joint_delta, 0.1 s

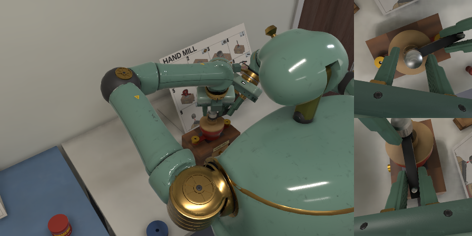R joints 64 46 -59 103 129 -84 -30, 462 -104 947, -12 71 -70, 98 17 0, 17. L joints 113 11 -104 107 107 -83 97, 450 -34 980, 27 -12 -95, -42 -91 0, 41. Torso joints 296. Base. Camera -238 424 1731, 66 -31 -69, -45 -89 -2

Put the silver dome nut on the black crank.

R500501500502500500501500 L499499500499499500500502 B500500500
